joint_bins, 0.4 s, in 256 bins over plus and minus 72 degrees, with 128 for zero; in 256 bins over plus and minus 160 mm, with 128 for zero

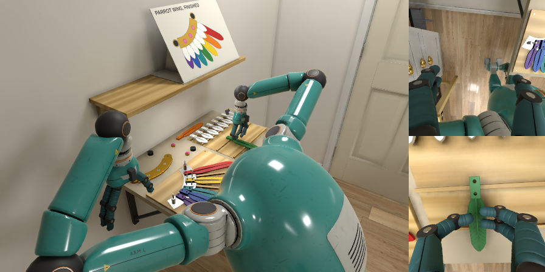R joints 85 125 -62 124 -72 70 -64, 376 -437 34, 3 1 -100, -4 -100 -1, 9, tips 0 -14 129, 12 13 130, -12 13 130. L joints 111 102 -26 130 -44 115 -18, 299 289 235, 0 0 -100, 0 -100 0, 126, tips 0 75 145, 12 -74 147, -12 -74 147. Torso joints 311. Base. Camera -172 605 774, 50 -69 -53, -82 -58 -2

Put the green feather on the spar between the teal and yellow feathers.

125 127 125 130 124 122 130 19 128 128 128 128 128 128 128 128 128 128 128 128 128 128 128 128 255 128 128 128 128 128 128 128 128 128 128 128 128 128
